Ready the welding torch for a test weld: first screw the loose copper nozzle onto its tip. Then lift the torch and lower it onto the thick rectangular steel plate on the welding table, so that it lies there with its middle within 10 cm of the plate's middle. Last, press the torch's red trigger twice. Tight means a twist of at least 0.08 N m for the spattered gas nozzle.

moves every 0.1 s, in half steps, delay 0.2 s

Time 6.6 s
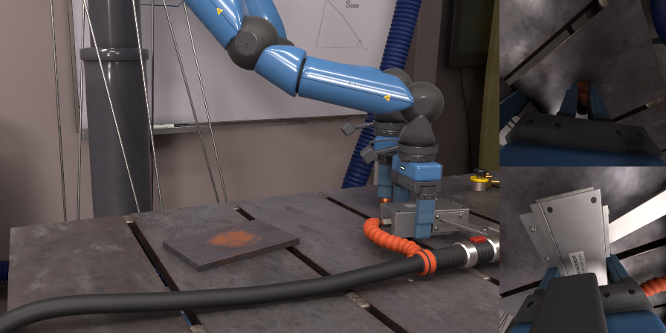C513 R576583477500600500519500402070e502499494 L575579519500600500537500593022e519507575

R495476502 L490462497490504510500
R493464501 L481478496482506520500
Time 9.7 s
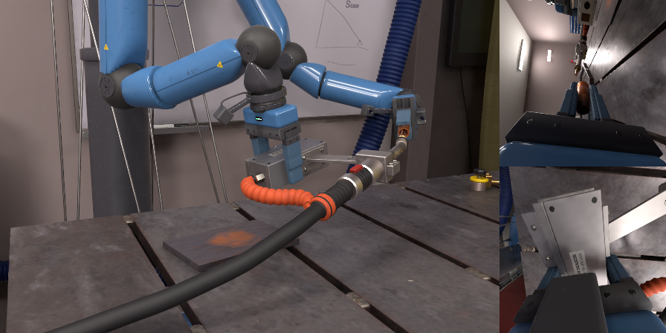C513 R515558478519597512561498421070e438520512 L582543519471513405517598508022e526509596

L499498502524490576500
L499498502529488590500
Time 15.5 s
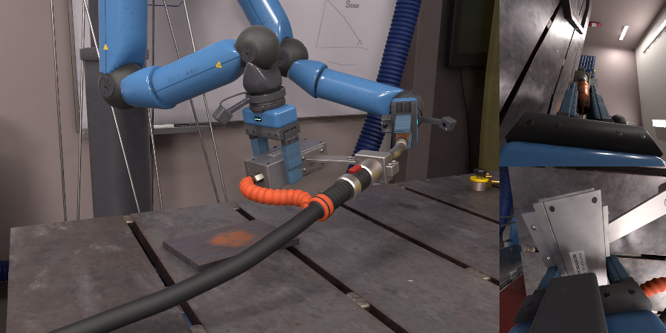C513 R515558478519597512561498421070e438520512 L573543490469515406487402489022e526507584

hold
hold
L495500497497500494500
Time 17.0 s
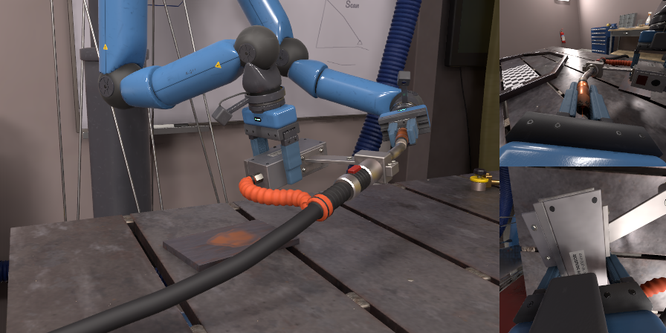C513 R515558478519597512560498420070e437520512 L573542490469514406414537534022e526507584

L497500498465514395500
L496500500465516395500
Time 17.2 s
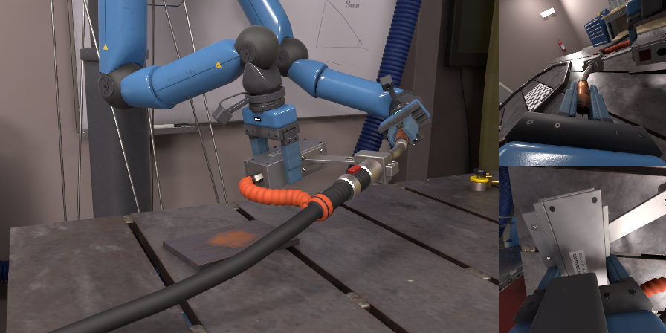C513 R515558478519597512560498420070e438520512 L573542490469515406436570532022e526507584

L496498500467516396500
L496498500467514396500
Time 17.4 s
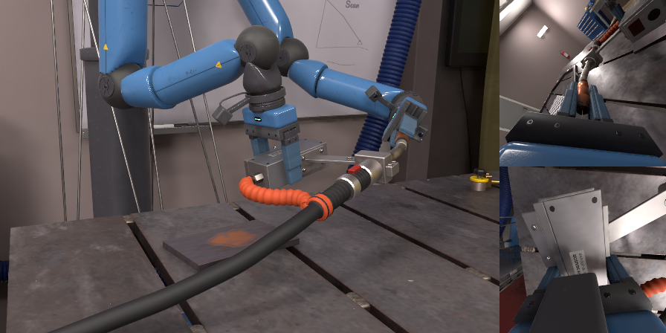C513 R515558478519597511560498420071e438520512 L573543490469514406470592524022e526507584

L494498499465514395500
L496498500467516396500
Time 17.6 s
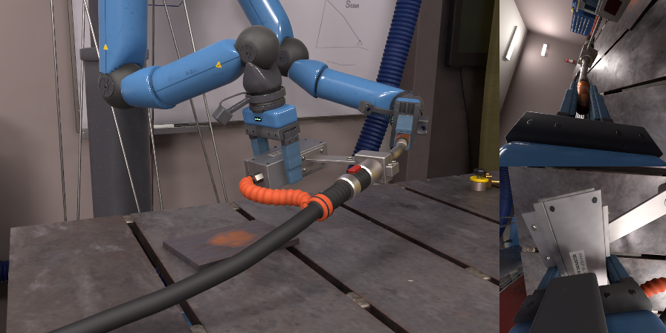C513 R515558478519597512560498420070e438520512 L573542490469515406508599513022e526507584

L496498500467516396500
L496500500467516396500
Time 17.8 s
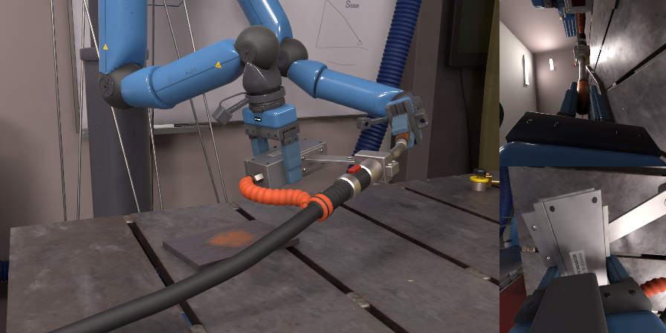C513 R515558478519597512560498420070e438520512 L573542490470514406546589499022e526507584

L496500500467516396500
L496498500467516396500
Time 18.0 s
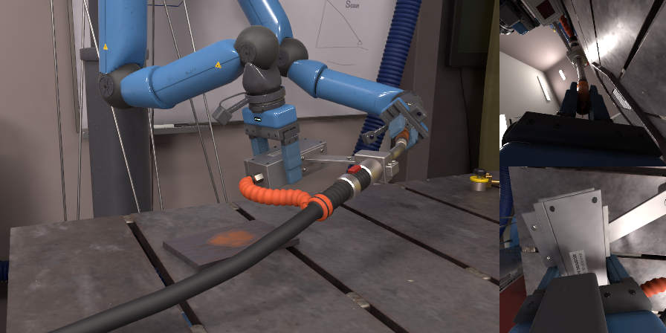C513 R515558478519597512560498420070e437520512 L573542490469514406575564485022e526507584

L496498500467514396500
L496500500467514396500
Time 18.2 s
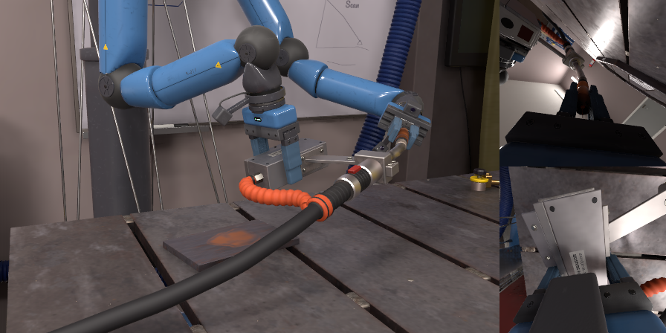C513 R515558478519597512560498420070e438520512 L573542490469514406592530474022e526507584

L496500500467514396500
L496498500467514396500
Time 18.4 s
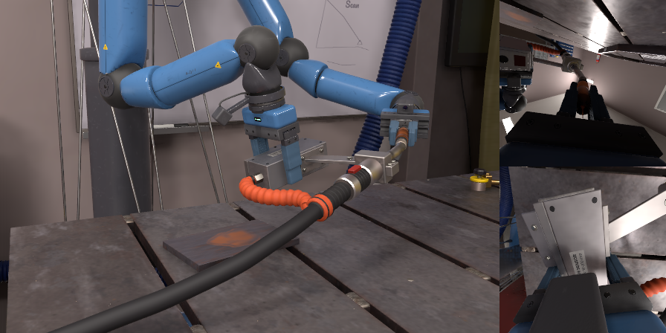C513 R515558478520597512561498420070e437520512 L573542490469514406594490467022e526507584

L496498500465514395500
L496500500467514403540
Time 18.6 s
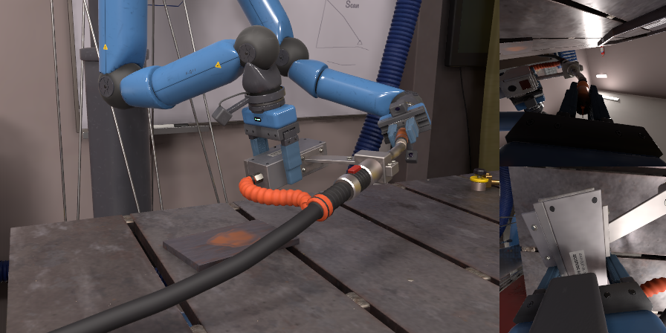C513 R515558478519597512561498420070e437520512 L573542490469514406581451466022e526507583

L496500500480508438540
L496500500492502477540
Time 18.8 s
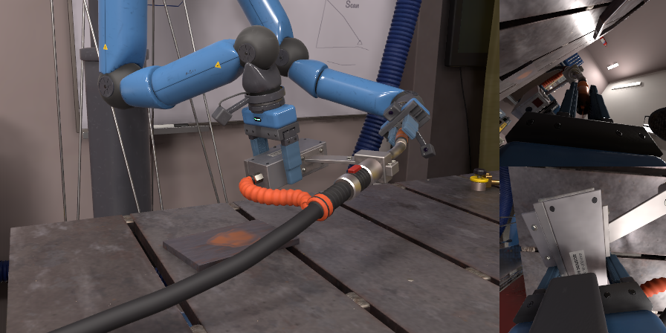C513 R515558478519597512561497420070e437520512 L573542490469514406554422470022e526507584

L496498500498500495540
L497498501499498497533
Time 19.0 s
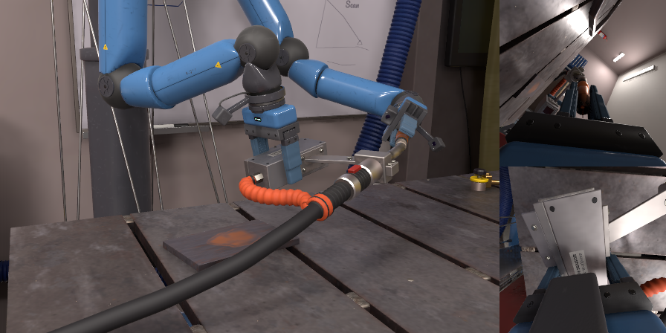C513 R515558478519597512561498420071e437520512 L573543490469515406539412473023e526507583

hold
hold
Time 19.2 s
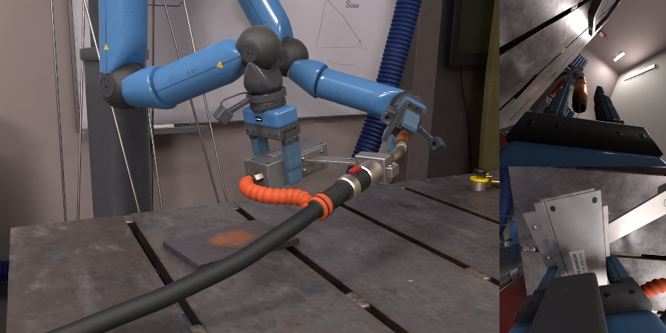C513 R515558478518598512561498421071e438520512 L573542489469515406538411474052e526507583

hold
L499498502502500508500
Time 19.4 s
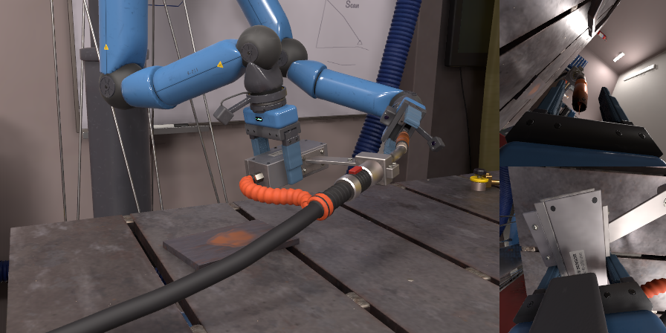C513 R515558478518598512561498421071e438520512 L572543489470515406538411474064e525507584

L499498502513494542500
L499498502525488581500
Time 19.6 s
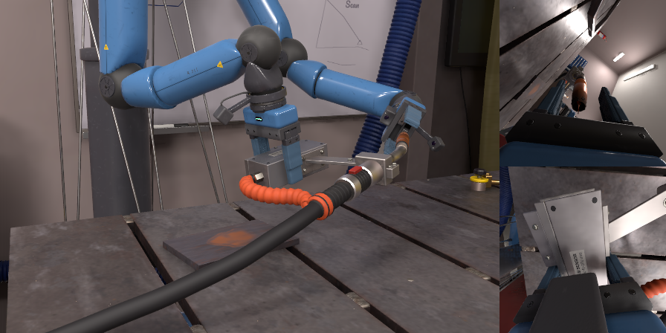C513 R515558478518598512561498421071e438520512 L572543489470515406539412474064e525507584

L498498503532484598500
L498496503533484599500
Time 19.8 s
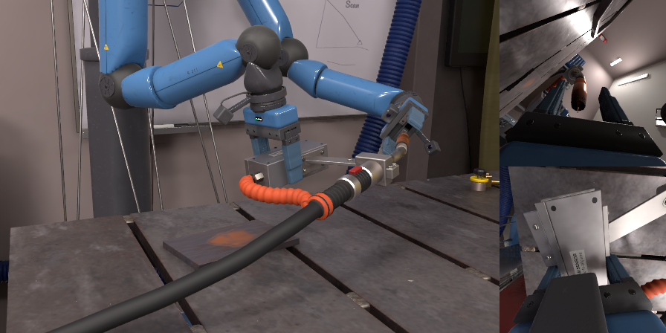C513 R515558478519598512561498421071e438520512 L573543489469514406558424470064e526507583

R500488500493496492500 L496498502532484601500
R500488500493496489500 L497498501531484600500
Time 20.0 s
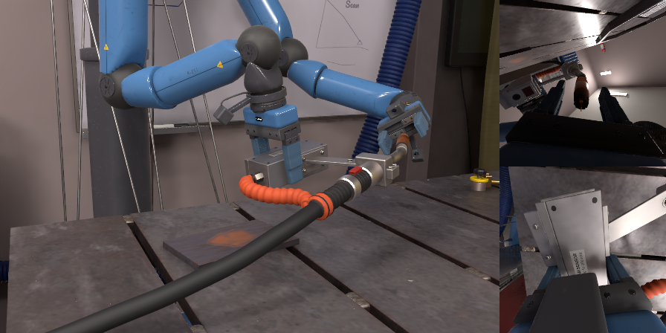C513 R515558478519598512561498421071e438520512 L573543490470515406583455466064e526507584

L499498502531486600500
R500488500492498491500 L499496502532486601500
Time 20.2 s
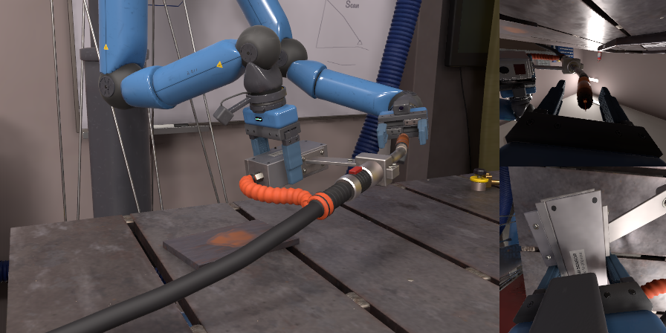C513 R515558478519597511561497421071e438520512 L572543489470514406595494469064e525507584

L499498502532484601500
L498498503532484601500
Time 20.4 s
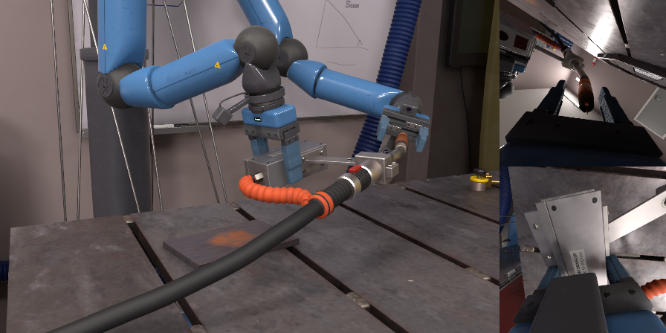C513 R515558478520597511561496421071e437520513 L573543489469514406591533475064e526507584

L498498503532486601500
L498498503533486599500
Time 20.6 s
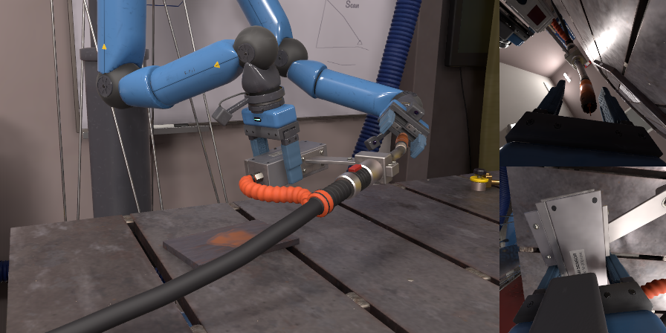C513 R515559478520597510561495421071e437520513 L572543489470514406572568487064e525507584

L499498502533484599500
L497498501532484601500
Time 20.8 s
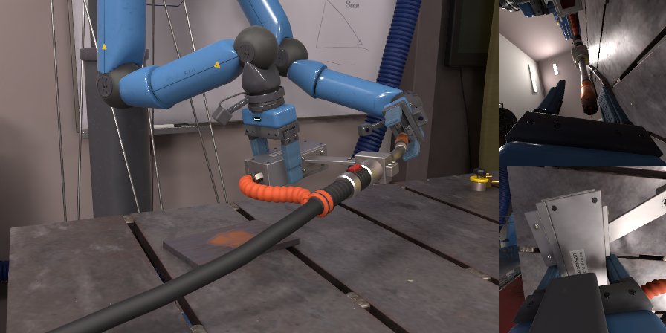C513 R515558478520597510561495421071e437520513 L573543490469514406542591500064e526507584

L497496501531484600500
L498496503531484600500
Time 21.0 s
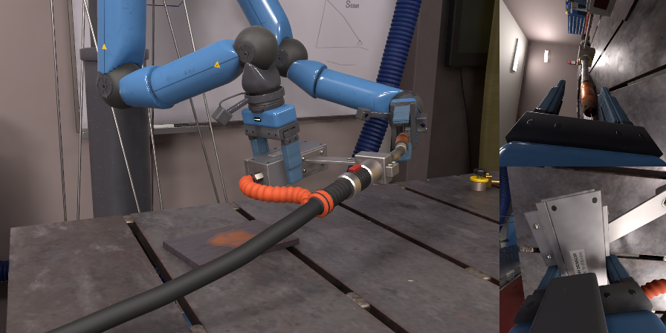C513 R515559478520597510561495421071e437520513 L573543489470515406505599514064e525507584

L498498503532484601500
L499498502532484601500
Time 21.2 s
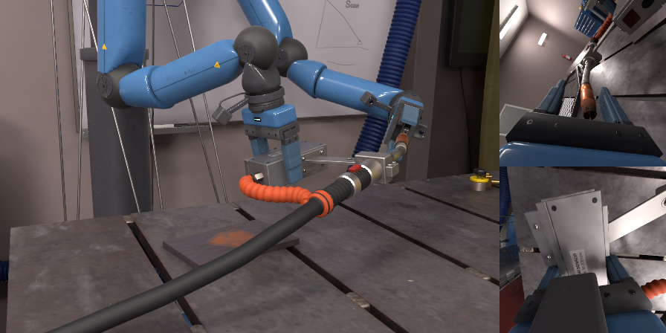C513 R515559478520597510561495421071e437520513 L572543489470514406467591525064e525507584

L499498502531486600500
L499498502531486600500
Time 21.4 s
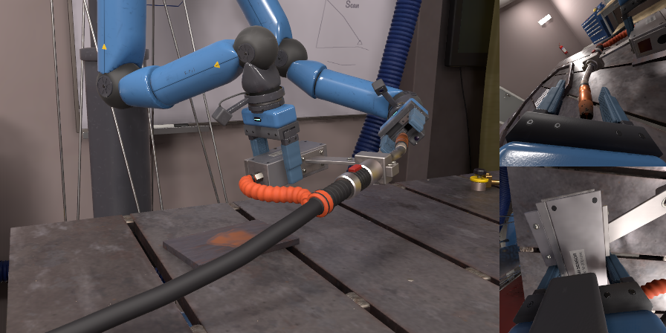C513 R515559478520597510561495421071e437520513 L572543490470515406434568532064e525507584

L499498502533484599500
L496498502533484599500
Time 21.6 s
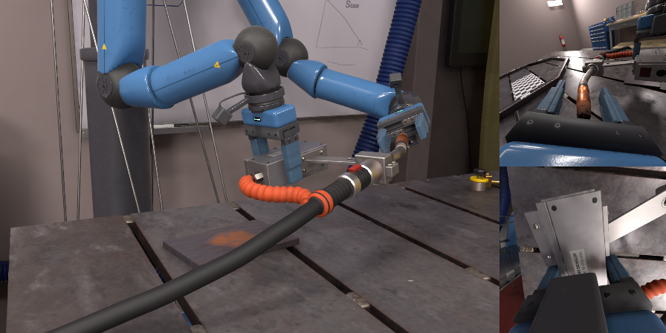C513 R515558478520597510561495421071e437520513 L573543489469514406412535534064e526507584

L496498502532484601500
L498496503532484601500
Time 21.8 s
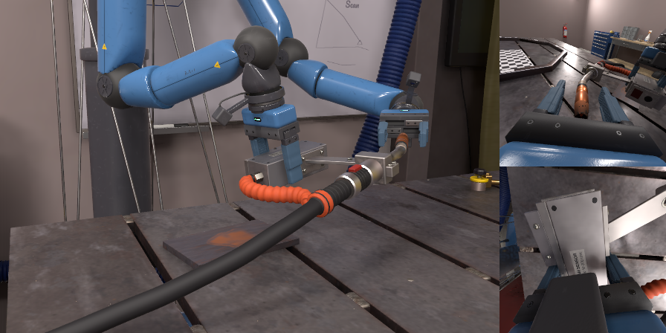C513 R515559478520597510561495421071e437520513 L573543489469515406405495530064e526507583

L499496502532484601500
L499498502532484601500
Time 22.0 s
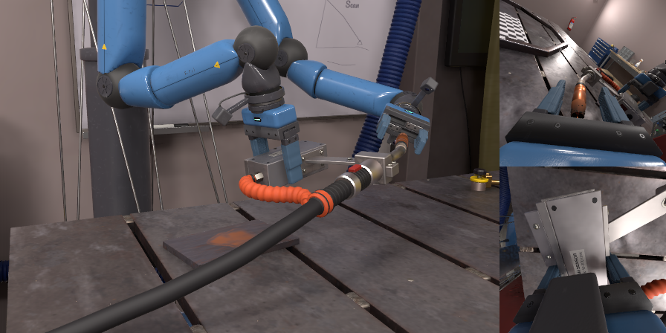C513 R515559478520597510561495421071e437520513 L572543489469515406413456522064e525507584

L499498502531484600500
L498498503530486593500
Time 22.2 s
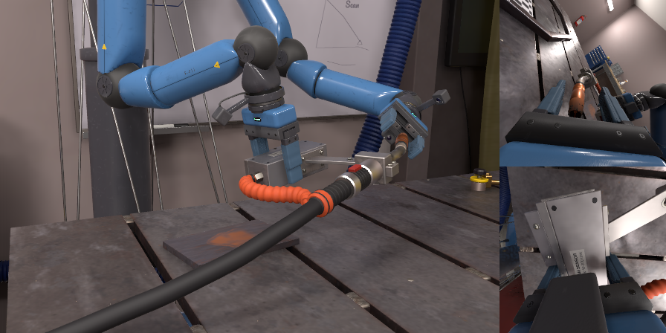C513 R515559478520597510561495421071e437520513 L572543489470515406435424509064e525507584

L498498503519492559500
hold
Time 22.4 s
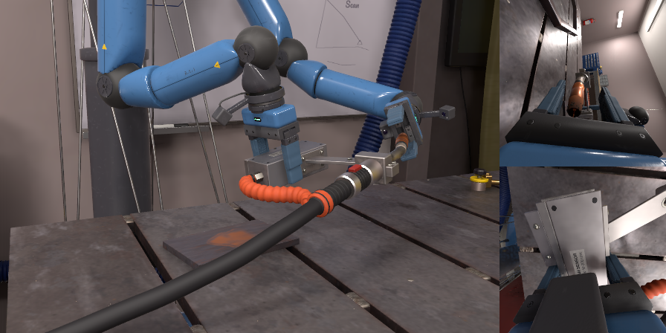C513 R515559478520597510561495421071e437520513 L572543489470514406467406496064e525507584

hold
hold
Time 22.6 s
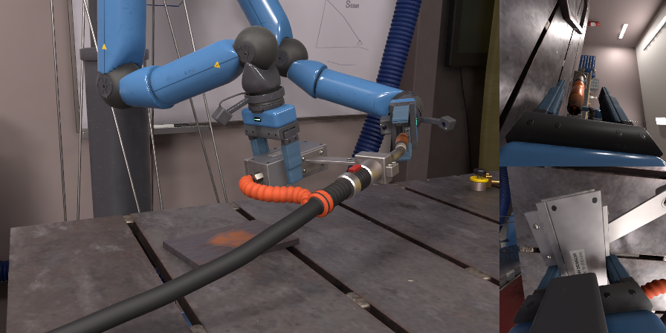C513 R515559478520597510561495421071e437520513 L572543490469514406484402490064e526507584

L501506503496500500476
L501514503492502502460
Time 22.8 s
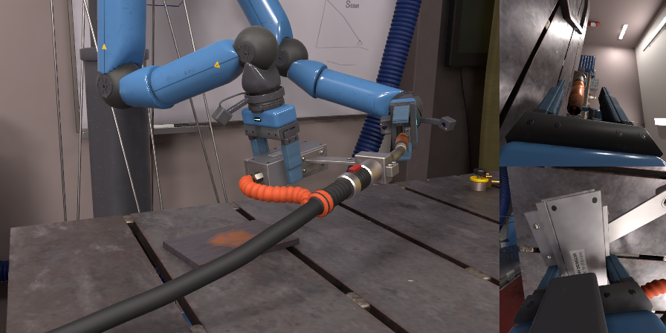C513 R515559478520597510561495421071e437520513 L573543490469514406484402490064e526507584

L501508503495502502460
L501500503498500499460
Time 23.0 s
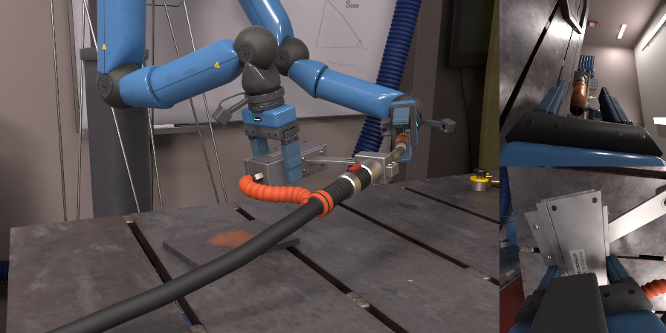C513 R515558478521597510561495421071e437520513 L573544490469512406485401492064e526507583

L499498502500500500460
L496498502500500500460
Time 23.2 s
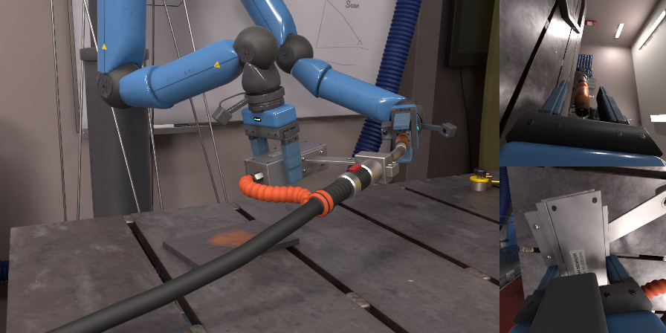C513 R515559478520597510561495421071e437520513 L573545490468511406485401494048e529505582

R500488500493496492500
R500488500
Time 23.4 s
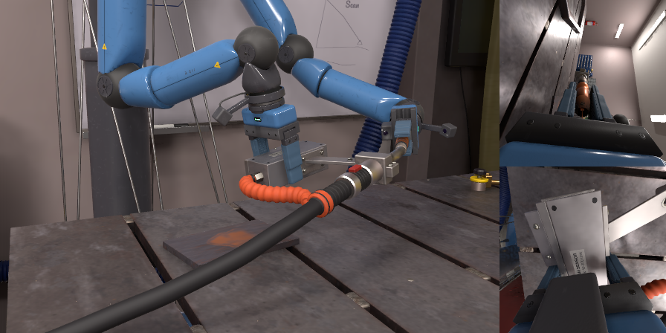C513 R515559478520597510561495421071e437520513 L573545490468511406485401494024e529505582

L499498502
hold
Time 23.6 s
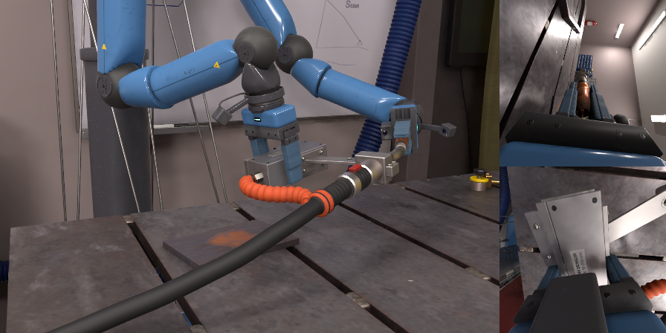C513 R515559478521597510562495421071e436520513 L573545490469511406485401494022e528505582

hold
L499498502498500492500
L499498502487504458500
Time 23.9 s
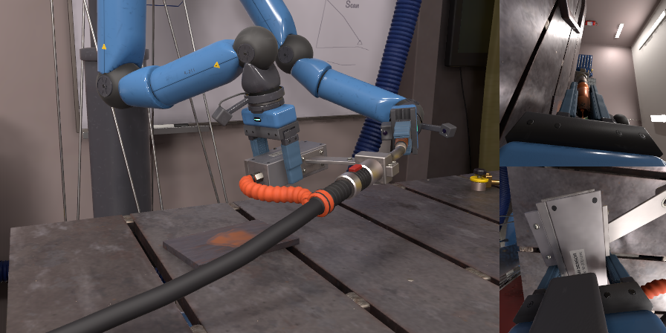C513 R515559478521597510562495421071e436520513 L573545490468511406485401494022e529505582

R500488500493496492500 L499498502475508422500
L499498502469510404500
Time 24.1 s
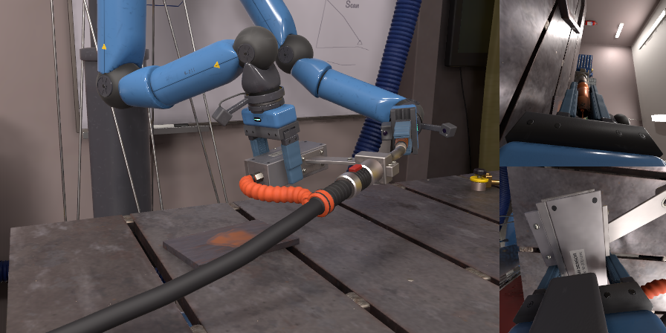C513 R515559478521597510562495421071e436520513 L573545490469511406483402495022e529505582

L499498502467512401500
L499498502467512401500
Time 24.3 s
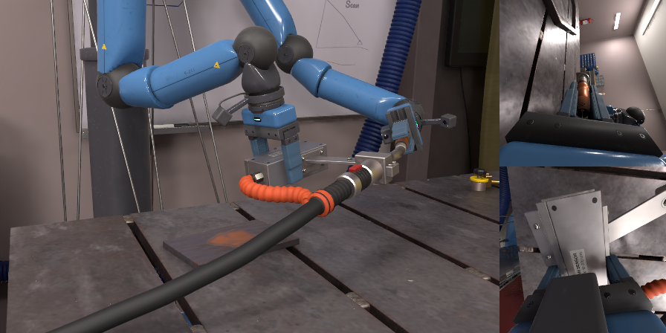C513 R515559478521597510562495421071e436520513 L573545490469511406456410504022e528505582

L498498503467512403500
R499488502493496492500 L498498503468512402500
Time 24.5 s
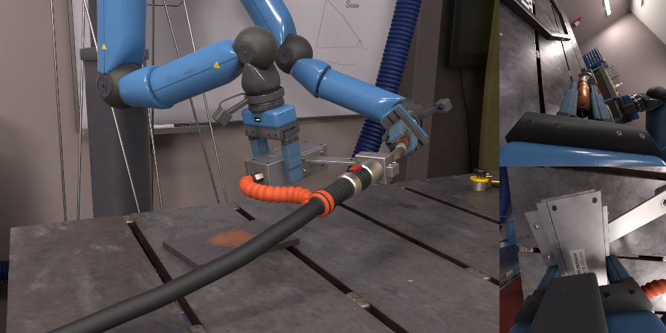C513 R515559478521597510562495421071e436520513 L573545490469511406427434517022e528505582

L498496503468512402500
L499496502468512402500
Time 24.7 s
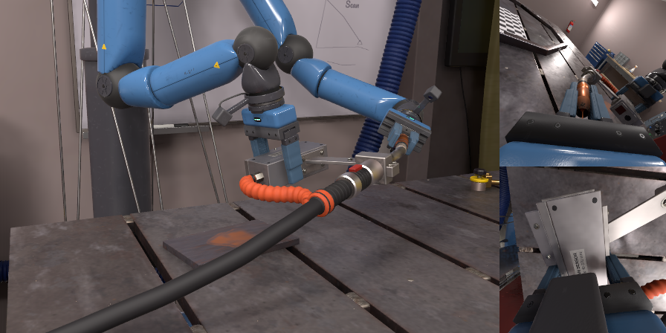C513 R515559478521597510562495421071e436520513 L573545490469510406409467526022e528505582

L499498502467512401500
L501498503467512401500
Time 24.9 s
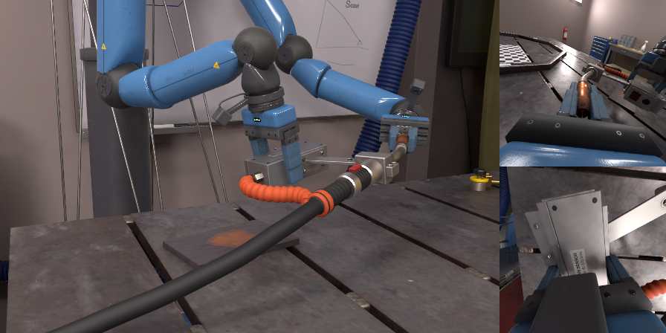C513 R516559478521597510561495421071e436520513 L573545490469511406405506532022e528505582

L501498503468512402500
L501496503468512402500
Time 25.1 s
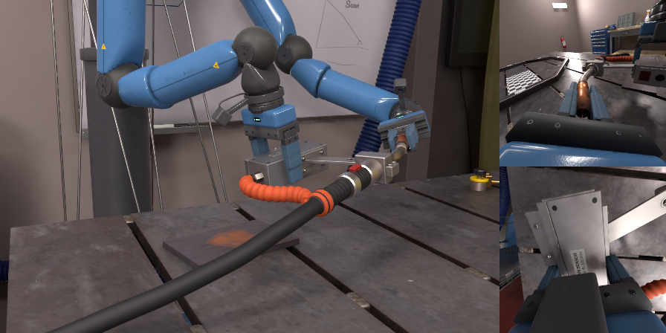C513 R516559478522597510561494421071e436520513 L573545490469510405416544532022e528505582

L501496503469512400500
L500496504469512400500
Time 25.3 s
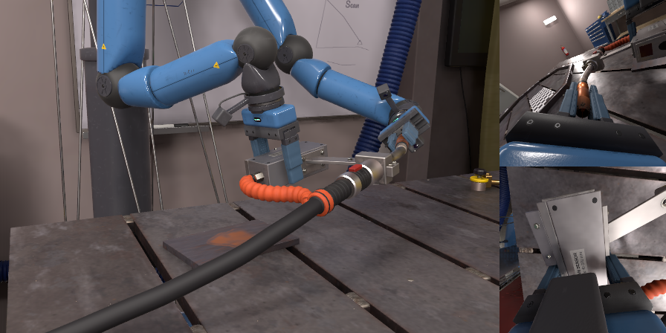C513 R516559478522597510561495421071e436520513 L573545490469510405440575528022e528505582

L500498504468512402500
L501498503468512402500
